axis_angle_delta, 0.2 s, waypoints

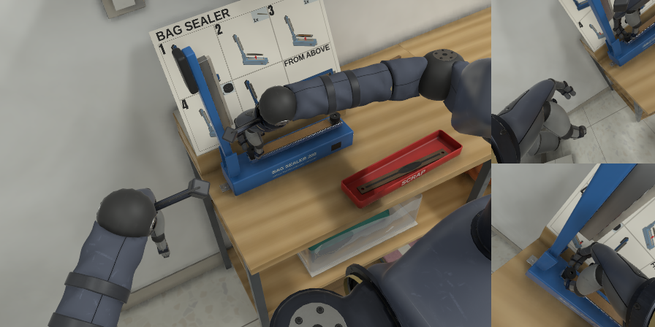R 581 97 89, 0 0 -100, 99 15 0, 27, tips 15 26 124, 23 69 125, 6 68 125, -10 41 63, -21 39 56. L 398 357 184, 0 0 -100, -100 0 0, 70, tips 15 -5 124, 24 -89 125, 7 -89 125, -10 -40 66, -21 -39 60. Base. Camera -74 310 810, 64 -19 -74, -41 -90 -12

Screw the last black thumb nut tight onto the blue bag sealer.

right position: -0.1 -0.1 0.0; rotation: 0.00 0.00 1.00 26.3; gripper: 2.3; thumb: -0.1 0.2 0.0; index: 0.0 -0.4 0.0; middle: 0.0 -0.3 0.0; ring: 0.0 0.0 0.2; little: 0.0 0.0 0.1
left position: 0.0 0.0 0.0; gripper: 7.0; thumb: 0.0 0.0 0.0; index: 0.0 0.1 0.0; middle: 0.0 0.1 0.0; ring: 0.0 0.0 0.0; little: 0.0 0.0 -0.1
base: 0.0 0.0 0.0
